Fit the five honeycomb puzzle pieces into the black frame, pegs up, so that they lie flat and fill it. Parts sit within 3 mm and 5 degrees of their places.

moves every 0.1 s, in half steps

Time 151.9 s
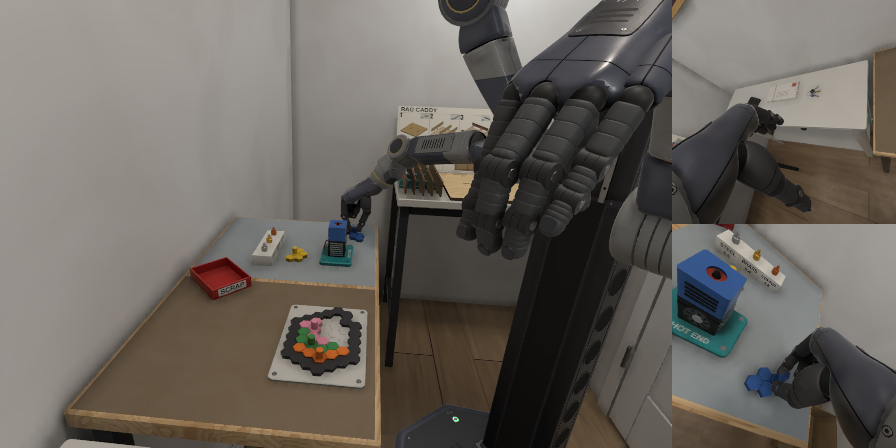C523 R515604488500600499401500516000t515536624i516558625m507544572r490541564l479539558e590538430 L537523314500600500584500554096t515512623i521394624m504394625r487393622l472396602e591539342

Rm500500497r500500497
Rm500500497r500500497l501501498
Rm500500497l500500498
Rm500500497r500500497l500500498
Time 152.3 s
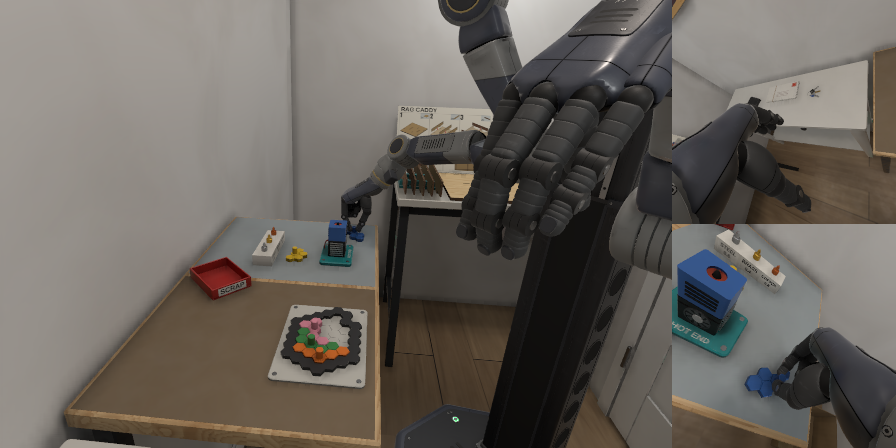C523 R515604488500600499401500516000t515537624i516558625m507544568r490540561l479540555e590538430 L537523314500600500584500554096t515512623i521394624m504394625r487393622l472396602e591539342

hold
Rm500500497r500501497l500501498
hold
Rm500500497r500501498l500501498
hold
Rm500501498r500501498l500501498
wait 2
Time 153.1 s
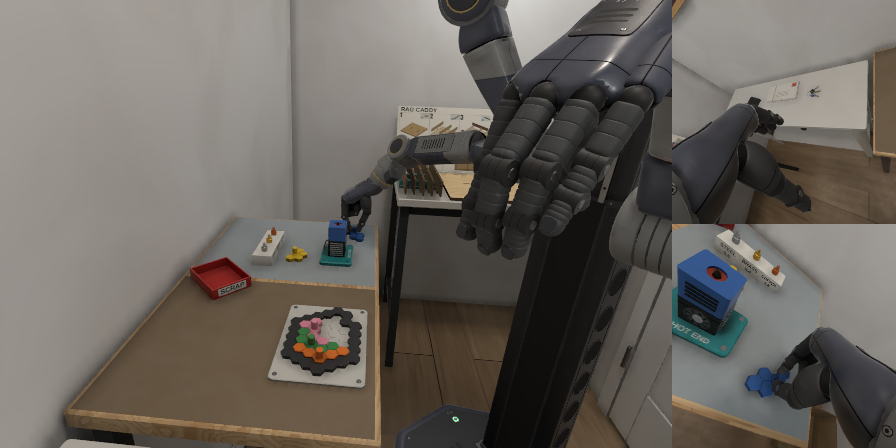C523 R515604488500600499401500516000t515537624i516558625m507545563r490542556l478541551e590538430 L537523314500600500584500554096t515512623i521394624m504394625r487393622l472396602e591539342

R502494501
R502486501500498500500
R502478501500494500500
R502470501500492500500
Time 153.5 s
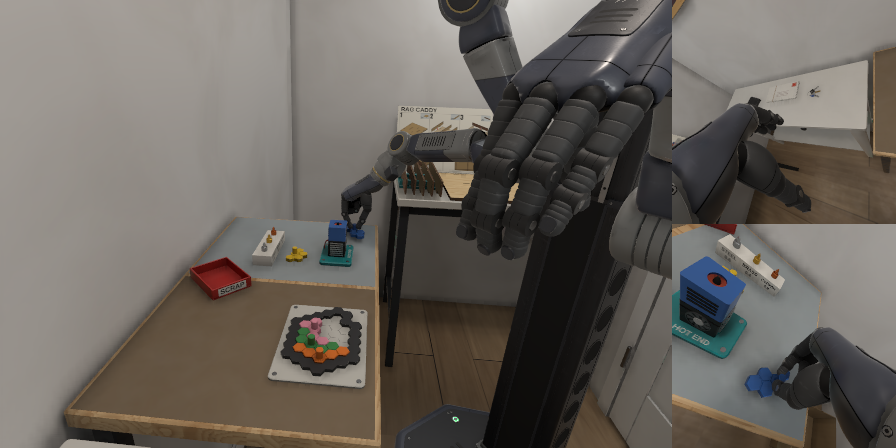C523 R515602488500600499401500515000t515537624i516558625m507545563r490542556l478542551e590538430 L537523314500600500584500554096t515512623i521394624m504394625r487393622l472396602e591539342

R502462499500490500500
R502456492500486500500e496500499
R502446486500478500500
R503438482500472500500
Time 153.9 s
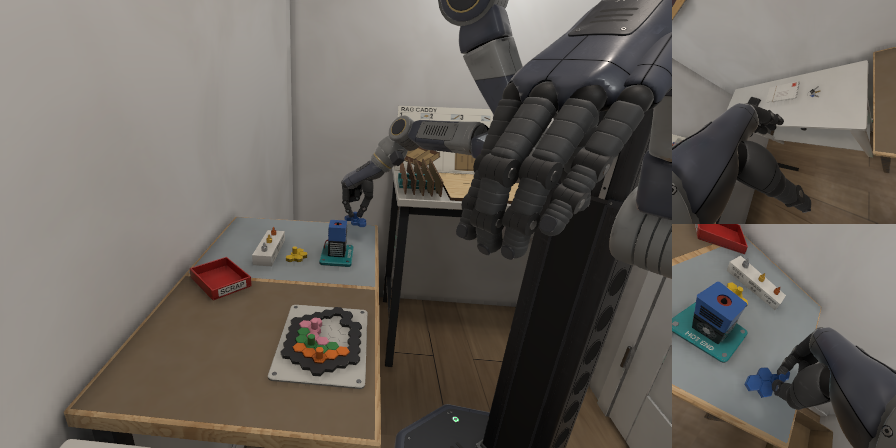C523 R516591486500600500400500502000t515537624i516558625m507545563r490542556l478542551e590538430 L537523314500600500584500554096t515512623i521394624m504394625r487393622l472396602e591539342

R504438478498470499500
R505444474498468499500
R503458466498468499500
R502472455498468499500
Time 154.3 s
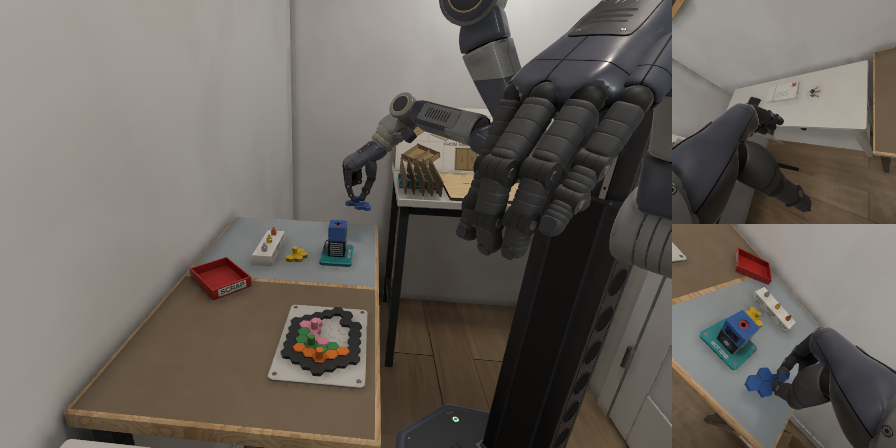C523 R516579480500600500402500479000t515537624i516558625m507545563r490542556l478542551e590539433 L537523314500600500584500554096t515512623i521394624m504394625r487393622l472396602e591539343

R502482449500466500500
R501488446500464500500
R499490444498464499500
R499492444498466499500
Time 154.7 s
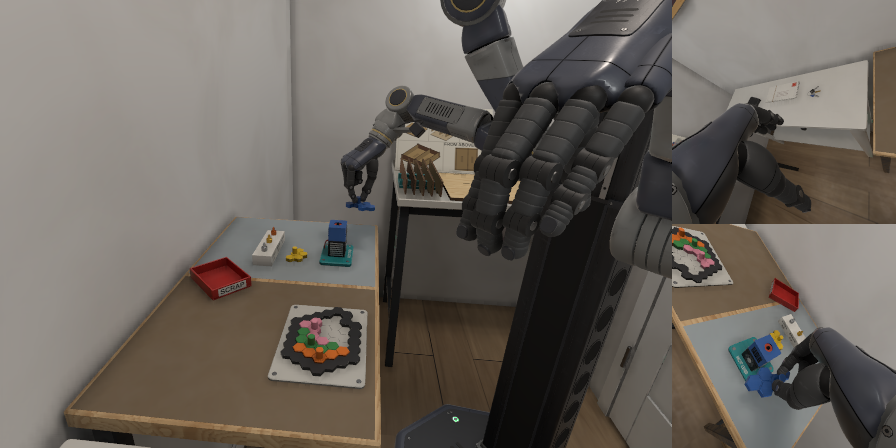C523 R516576468501600500412500453000t515537624i516558625m507545563r490542556l478542551e593538435 L537523314500600501584500554096t515512623i521394624m504394625r487393622l472396602e591539342

R497494443500466500500e508498508
R496498441500466500500
R493502436498466499500
R492504433498466499500
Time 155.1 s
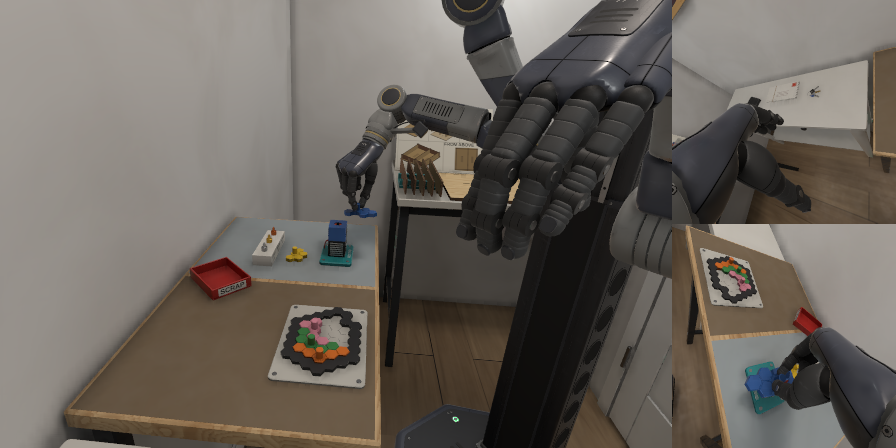C523 R515575457501600500425501434000t515537624i516558625m507545563r490542556l478542551e595538438 L537523314500600500584500554096t515512623i521394624m504394625r487393622l472396602e591539343

R489506435498466499500
R487506434500466500500
R486506432499466502500
R488508432498466501500
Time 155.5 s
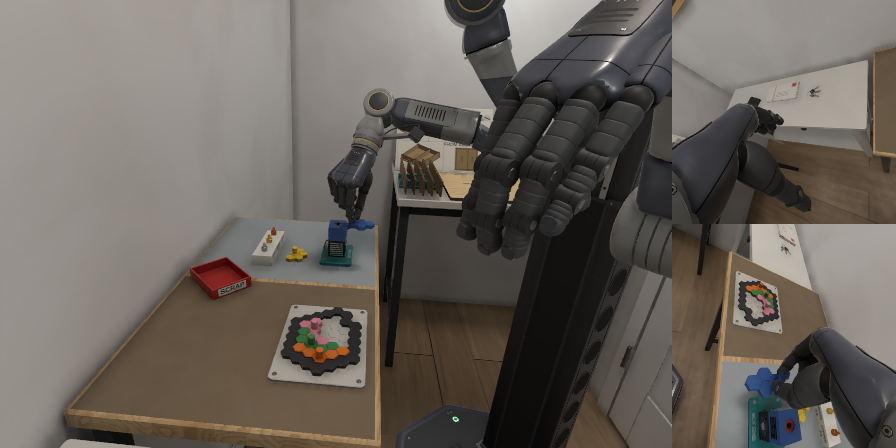C523 R512577439501600500448501415000t515537624i516558625m507545563r490542556l478542551e594539444 L537523314500600500584500554096t515512623i521394624m504394625r487393622l472396602e591539343

R490508433498466499500
R490508433500466500500
R488508432500466500500t503514496r499501500
R488508432498466499500
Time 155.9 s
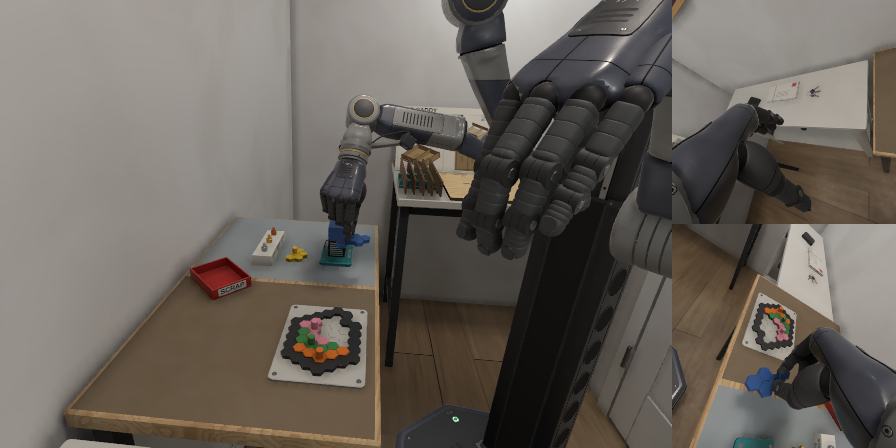C523 R510579426502600501469501405000t515537624i516558625m507545563r490542556l478542551e586543450 L537523314500600500584500554096t515512623i521394624m504394625r487393622l472396602e591539343

R487512436498466501500
R486518438498466501500
R486524440500466500500
R485528442500466500500
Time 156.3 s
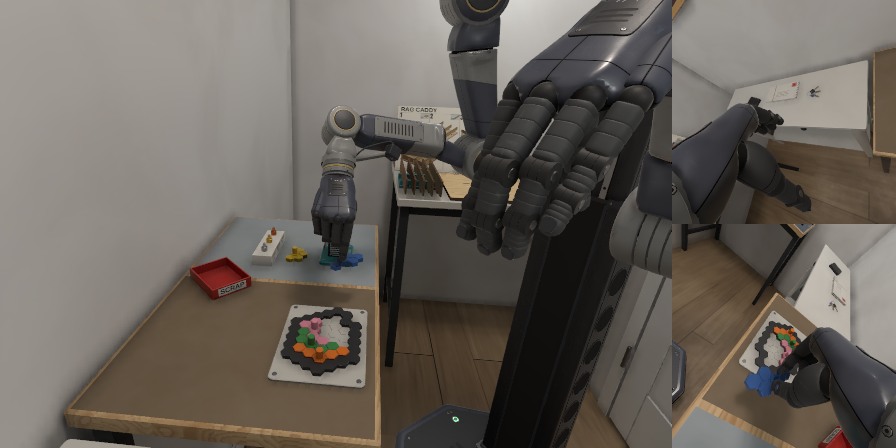C523 R506582412502600500495500400000t516537624i516558625m507545563r490543556l478542551e574546453 L537523314500600500584500554096t515512623i521394624m504394625r487393622l472396602e591539343

R483530441498466501500
R481530441498466501500
R483528441500466500500
R485526444500466500500
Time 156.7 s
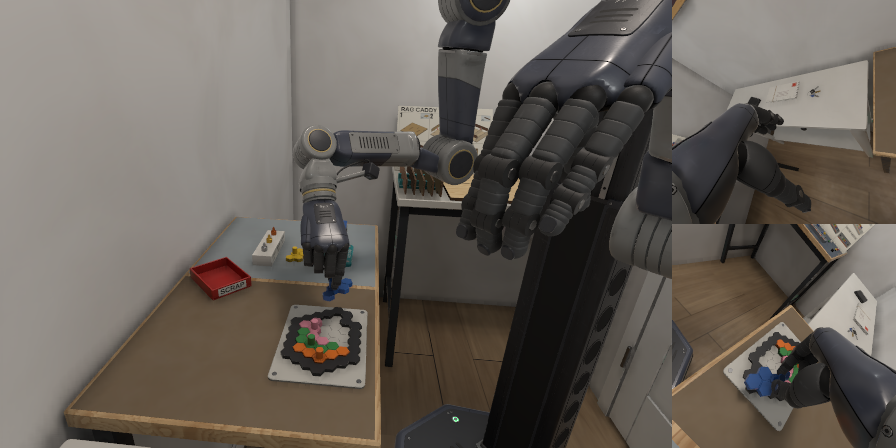C523 R502590397502600501525501403000t516537624i516558625m507545563r490543556l478542551e559547453 L537523314500600500584500554096t515512623i521394624m504394625r487393622l472396602e591539343

R488522453498472501500
R493516467498482501500
R497506482498492501500
R501500496
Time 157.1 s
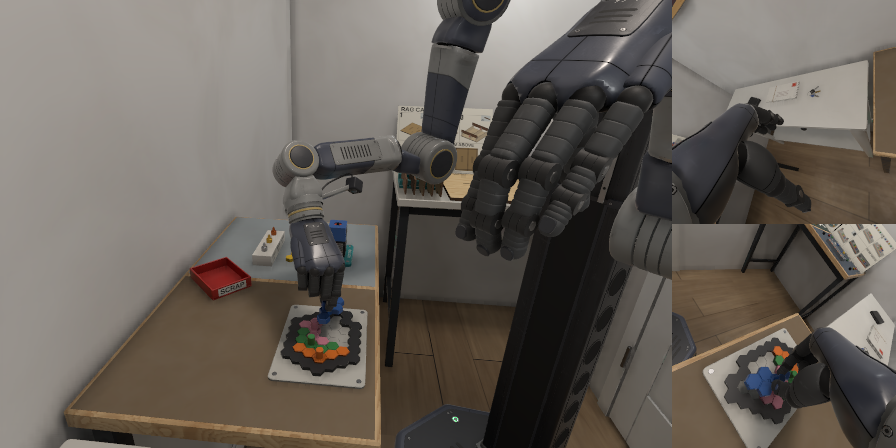C523 R499594388501600501540500408000t516537624i516558625m507545563r490543556l478542551e550546451 L537523314500600500584500554096t515512623i521394624m504394625r487393622l472396602e591539343

R503498503500500500500
R501498502
hold
hold
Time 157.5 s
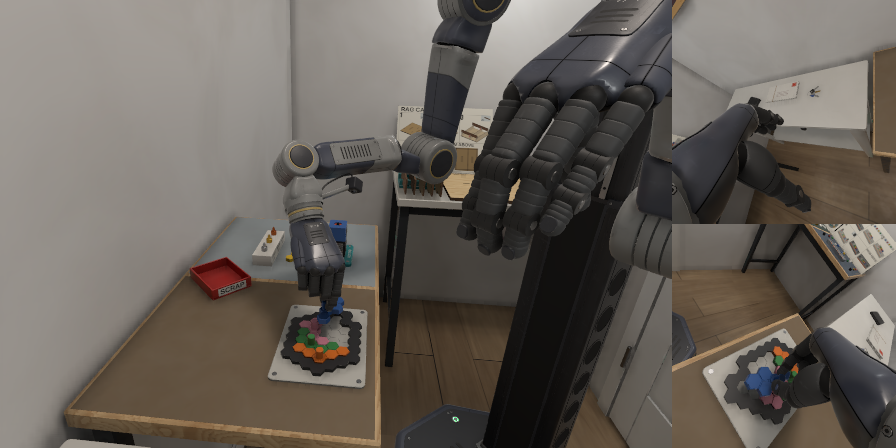C523 R499594389501600501540500408000t516537624i516558625m507545563r490543556l478542551e549546451 L537523314500600501584500554096t515512623i521394624m504394625r487393622l472396602e591539343

hold
R502506501500496500500
R501512502500494500500
R501514502500494500500
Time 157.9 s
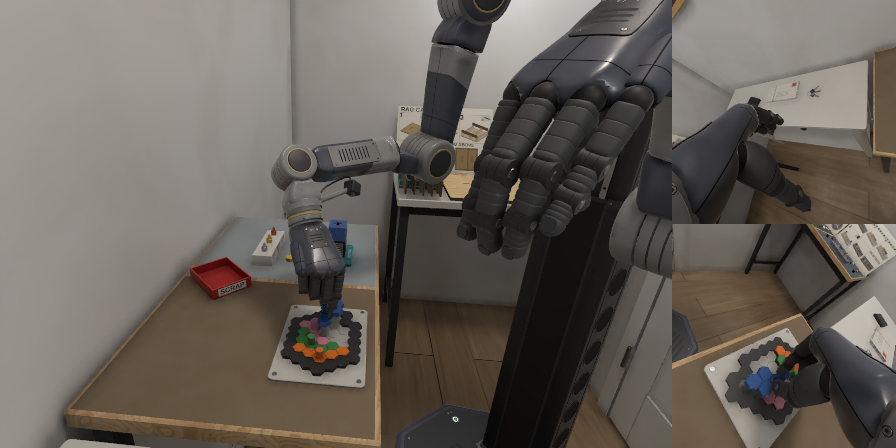C523 R499596389501600501542500409000t516537624i516558625m507545563r490543556l478542551e549546450 L537523314500600500584500554096t515512623i521394624m504394625r487393622l472396602e591539343

R502516501500496500500
R502516501502498501500
R502514501502498501500
R502510501
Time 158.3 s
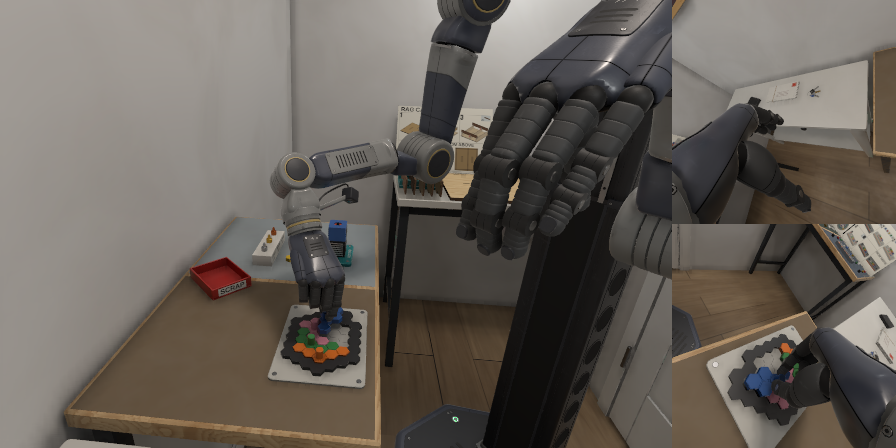C523 R499599389501600502544501410000t516537624i516558625m507545563r490543556l478542551e548546450 L537523314500600500584500554096t515512623i521394624m504394625r487393622l472396602e591539343

R501506502
hold
hold
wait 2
R502500499498500501500
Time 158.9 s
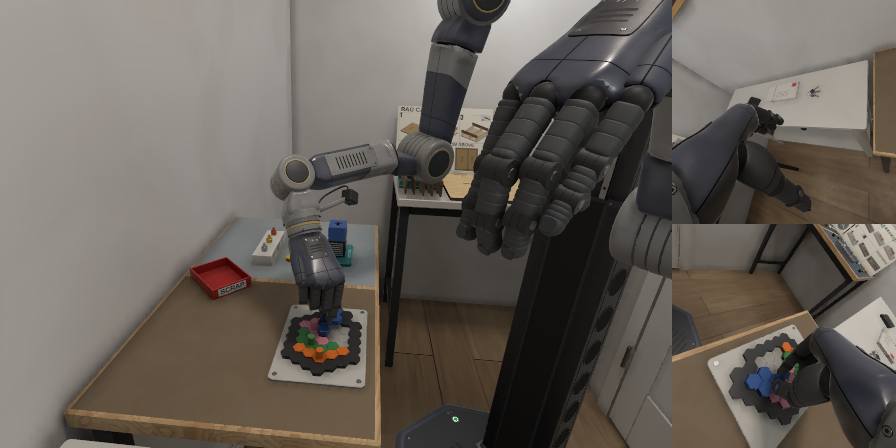C523 R499600389501600502544501410000t516537624i516558625m507545563r490543556l478542551e548546450 L537523314500600500584500554096t515512623i521394624m504394625r487393622l472396602e591539343

hold
R502502499
hold
R502500501
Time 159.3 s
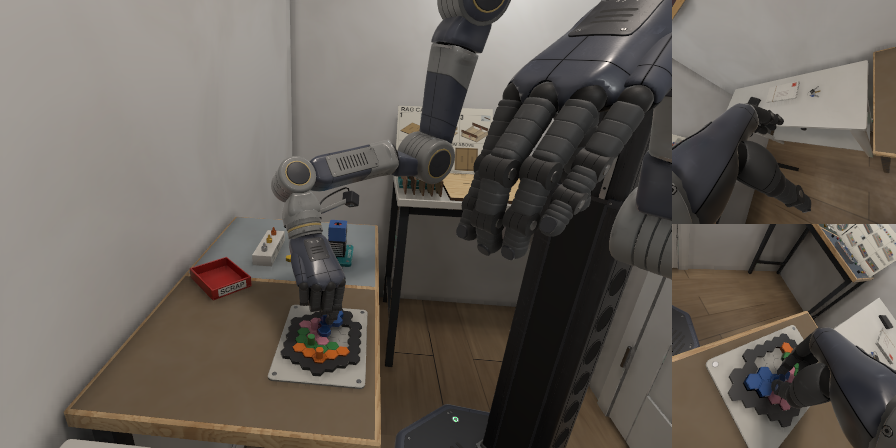C523 R500601388501600501544500410000t516537624i516558625m507545563r490543556l478542551e548546450 L537523314500600500584500554096t515512623i521394624m504394625r487393622l472396602e591539343

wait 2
R501500502
hold
R499502502
hold
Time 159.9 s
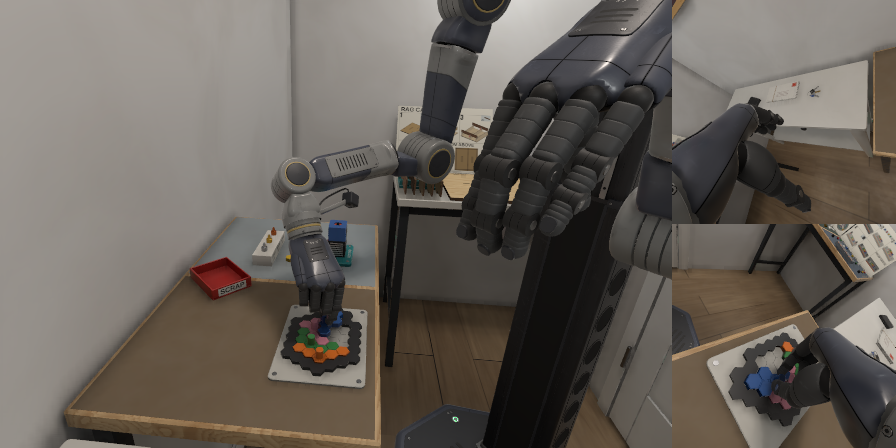C523 R499601389501600501544500410000t516537624i516558625m507545563r490543556l478542551e548546450 L537523314500600500584500554096t515512623i521394624m504394625r487393622l472396602e591539343

R500500500
R502502501
hold
hold
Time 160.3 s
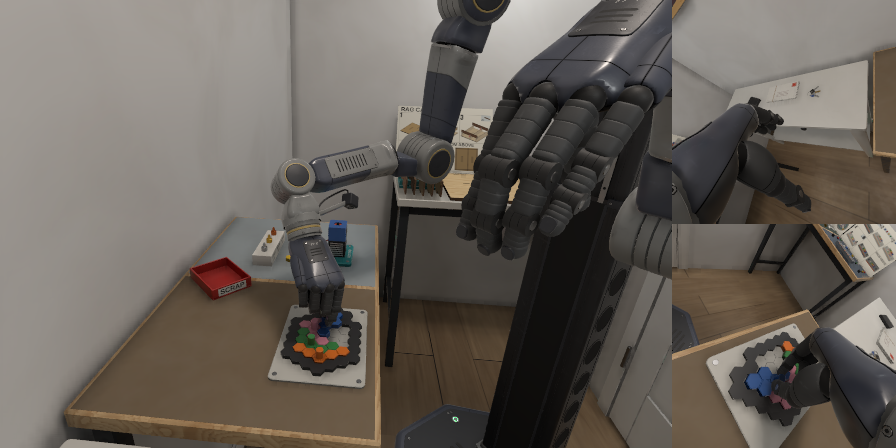C523 R499602388501600501544500410000t516537624i516558625m507545563r490543556l478542551e548546450 L537523314500600500584500554096t515512623i521394624m504394625r487393622l472396602e591539343

hold
R502500501
R502502501
hold
R501502502
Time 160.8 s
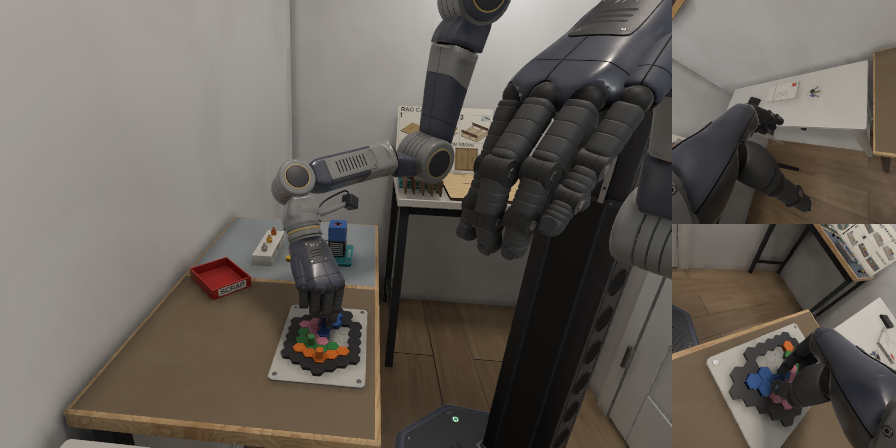C523 R499602388501600501544500410000t516537624i516558625m507545563r490543556l478542551e548546450 L537523314500600500584500554096t515512623i521394624m504394625r487393622l472396602e591539343

R501502502
R501502502
hold
R502500501
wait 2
Rt500507498i501493498
Rt500499500i500499500
Rt500498500i500501500
Rt500497500i500503500
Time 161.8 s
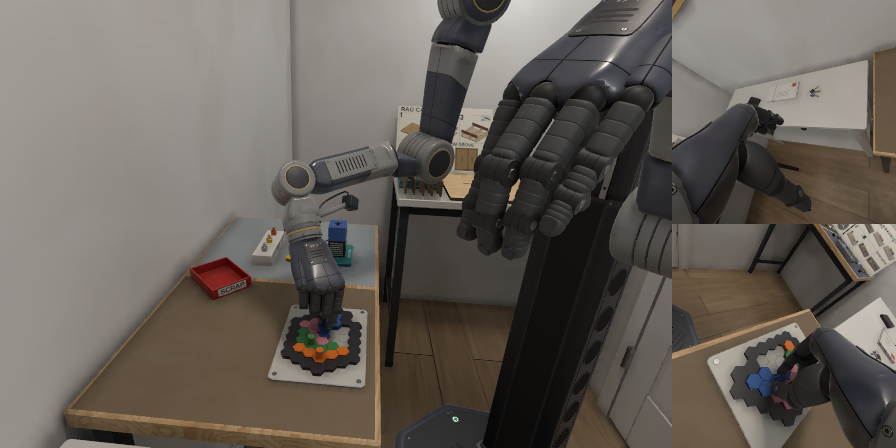C523 R499603389501600501544500410002t516535625i516559626m507545563r490543556l478542551e548546450 L537523314500600500584500554096t515512623i521394624m504394625r487393622l472396602e591539343

Rt500497500i499504500
Rt500493500i499507500m500500502r500499502l500499501
Rt500495500i500504500m500499506r500499504l501497503
Ri500502500m500499504l501498505
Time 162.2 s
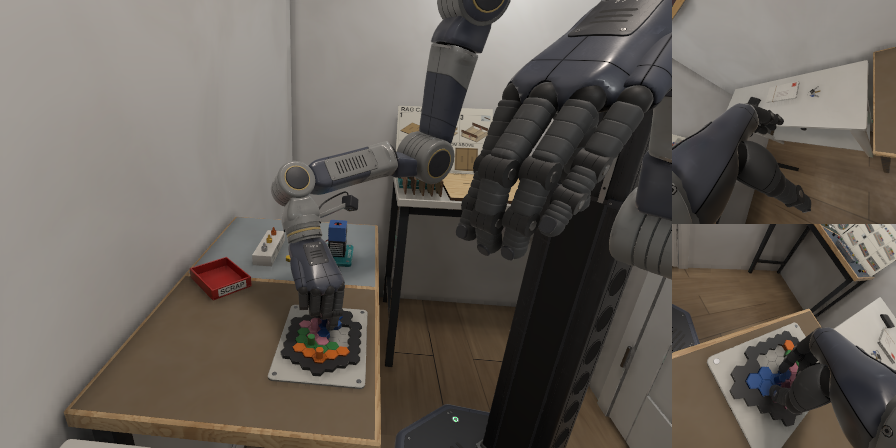C523 R499603389501600501544500410011t515529625i515565625m507544567r490542559l478540553e548546450 L537523314500600500584500554096t515512623i521394624m504394625r487393622l472396602e591539343

Rm499499507r500499506
Rl500500502
Rm500500505r500499504l500501503
Rm500500502r500499503
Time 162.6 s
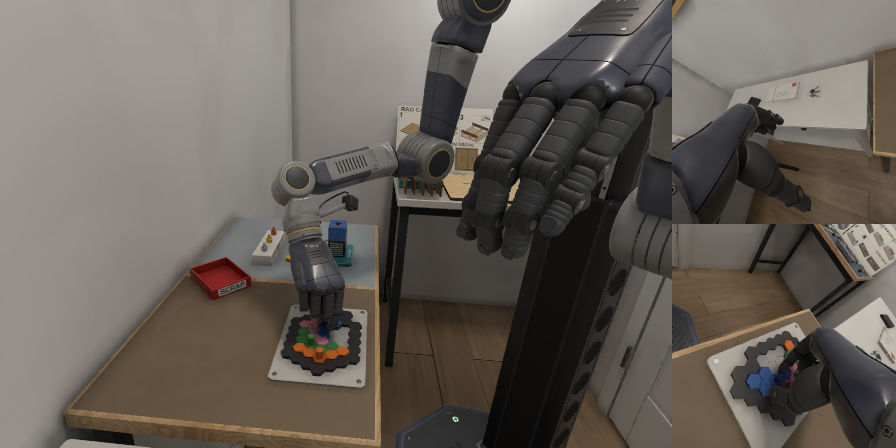C523 R499603389501600501544500410011t515528625i515565626m506544572r490541564l478540557e548546450 L537523314500600500584500554096t515512623i521394624m504394625r487393622l472396602e591539343

Rm500500502r500500502l500500503
hold
Rr500500501
R502496501m500500501l501500501
R501488502500502500500
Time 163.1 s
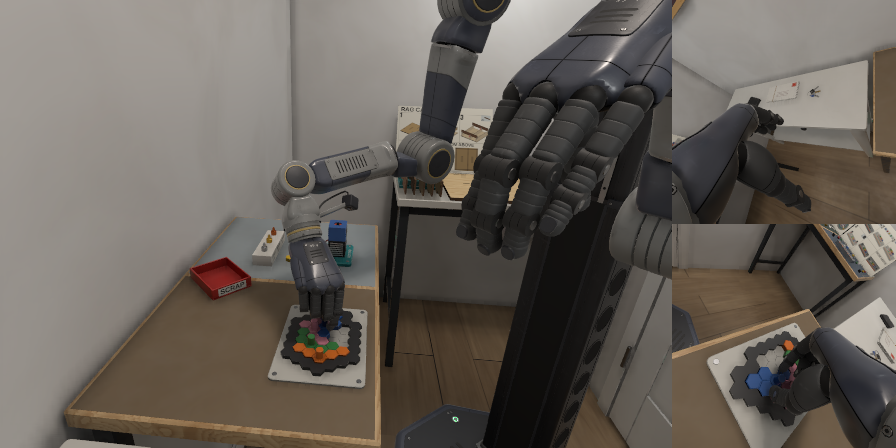C523 R499603389501600501544500410010t515528625i515565626m506543574r490540566l478539559e548546450 L537523314500600500584500554096t515512623i521394624m504394625r487393622l472396602e591539343

R501480502500504500500
R501472502500504500500
R501470504500508500500
R497472510500516500500
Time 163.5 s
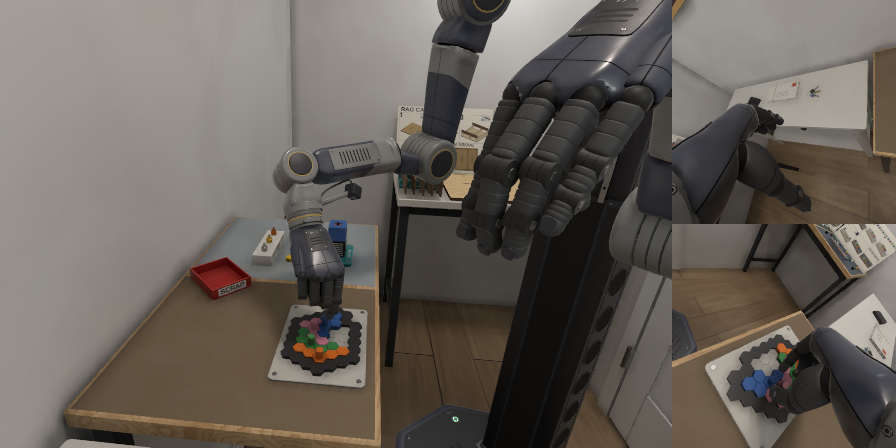C523 R499596389501600501539500408010t515528625i515565626m506543574r490540566l479539560e550546451 L537523314500600501584500554096t515512623i521394624m504394625r487393622l472396602e591539343

R496478515500524500500
R494482521500530500500
R493484525500534500500
R492488527500536500500
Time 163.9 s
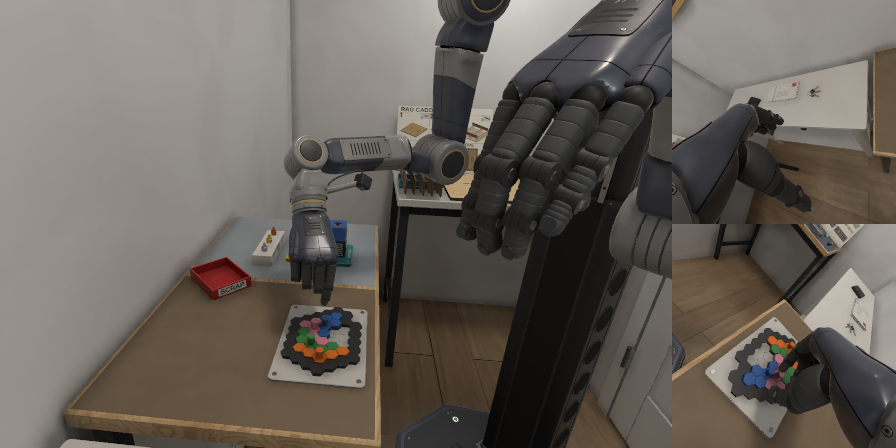C523 R497593394501600501516500401010t515528625i515565626m506543574r490540566l479539560e556547452 L537523314500600501584500554096t515512623i521394624m504394625r487393622l472396602e591539343

R492488529500536500500
R490488526500536500500
R490488526500536500500
R492488527500536500500
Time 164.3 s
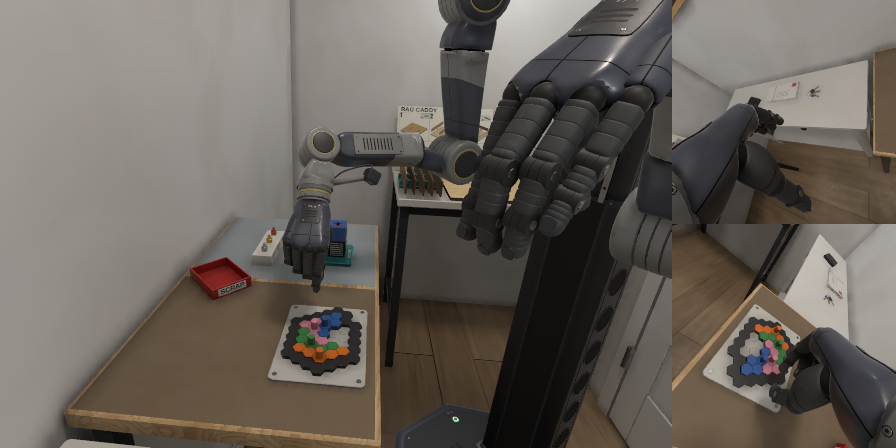C523 R495590400502600500488500401010t515528625i515565626m506543574r490540566l479539560e564547453 L537523314500600501584500554096t515512623i521394624m504394625r487393622l472396602e591539343

R492488527500534500500
R493488525500534500500
R491488524502536501500
R490488526502536501500
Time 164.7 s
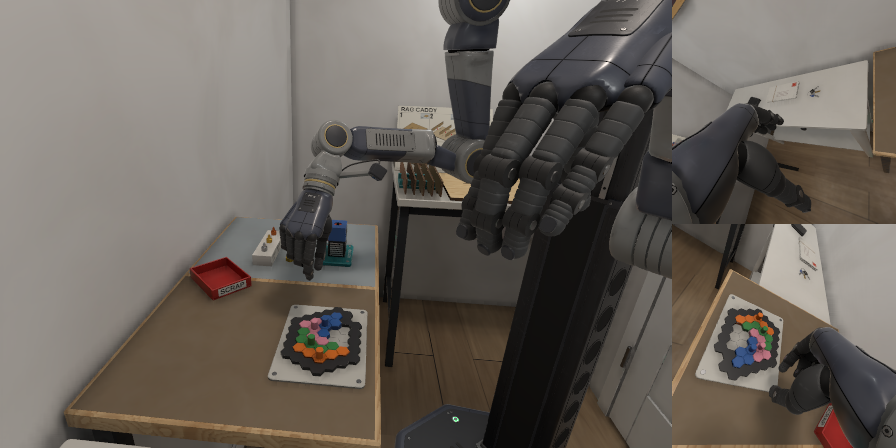C523 R493588405502600500461501408010t515528625i515565626m506543574r490540566l479539560e571546454 L537523314500600500584500554096t515512623i521394624m504394625r487393622l472396602e591539343

R492488527500536500500
R493488525500536500500
R493488525499536502500
R492488527499536502500
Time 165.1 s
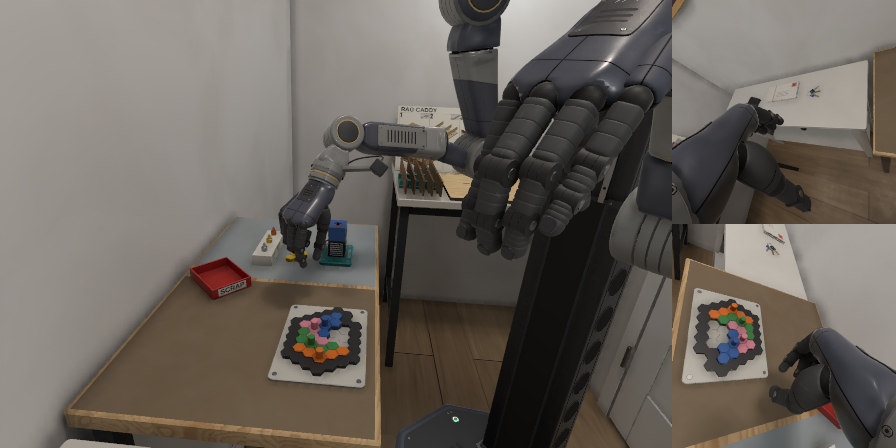C523 R491585411501600499437500422010t515528625i515565626m506543574r490540566l479539560e577545454 L537523314500600501584500554096t515512623i521394624m504394625r487393622l472396602e591539343

R492488527500536500500
R490486526502536501500
R490486526502536501500
R493486525500536500500e513498491
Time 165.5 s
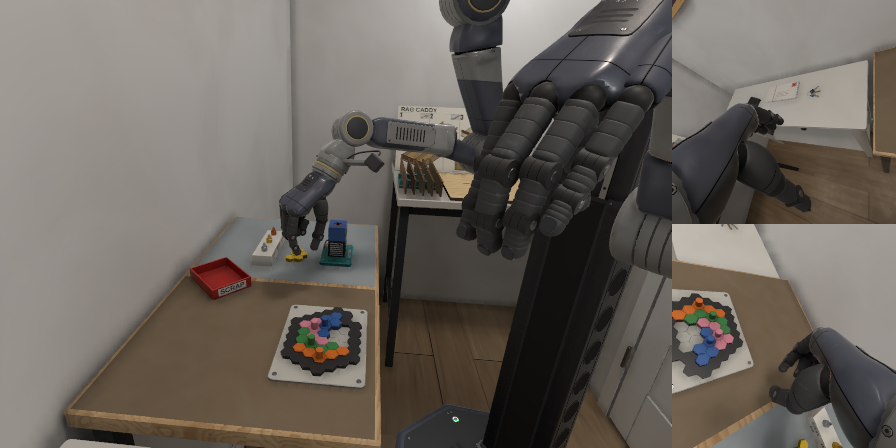C523 R489582416501600499418501443010t515528625i515565626m506543574r490540566l479539560e581544454 L537523314500600500584500554096t515512623i521394624m504394625r487393622l472396602e591539343

R493488525500536500500
R492488527500536500500
R493490525500534500500
R492494527500536500500
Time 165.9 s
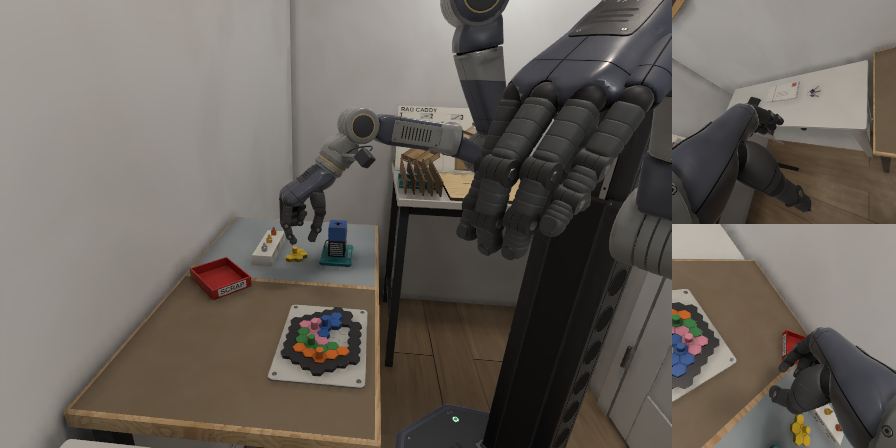C523 R487580421501600499407500464010t515528625i515565626m506543574r490540566l479539560e583544452 L537523314500600501584500554096t515512623i521394624m504394625r487393622l472396602e591539342

R494498527502536501500
R494502527502536501500
R496502530500536500500
R496502530500536500500
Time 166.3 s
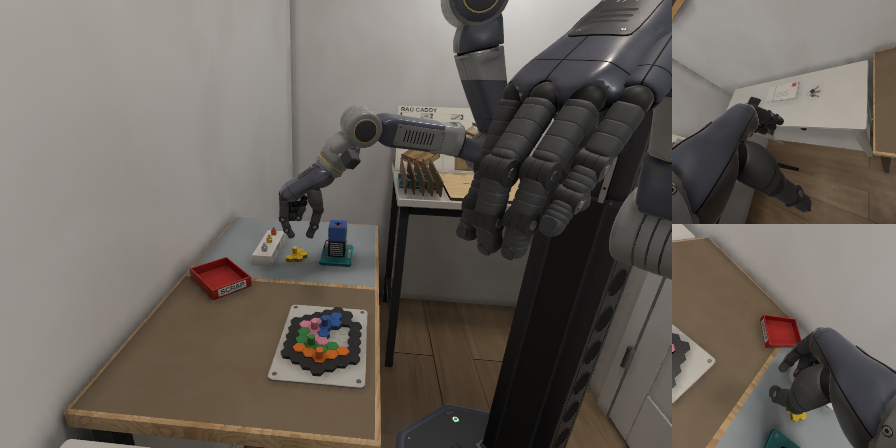C523 R485580428501600499400501495010t515528625i515565626m506543574r490540566l479539560e584544452 L537523314500600500584500554096t515512623i521394624m504394625r487393622l472396602e591539342

R496504530500536500500
R496504530500536500500
R496504530500536500500
R496502530500536500500
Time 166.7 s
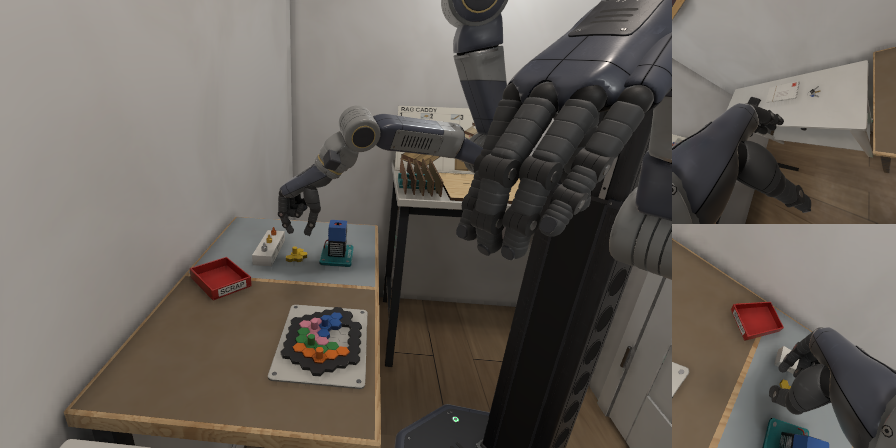C523 R484582434500600498403501523010t515528625i515565626m506543574r490540566l479539560e583544452 L537523314500600500584500554096t515512623i521394624m504394625r487393622l472396602e591539342

R496502530500536500500
R496504528502536499500
R494504529502536499500
R494502529500536500500
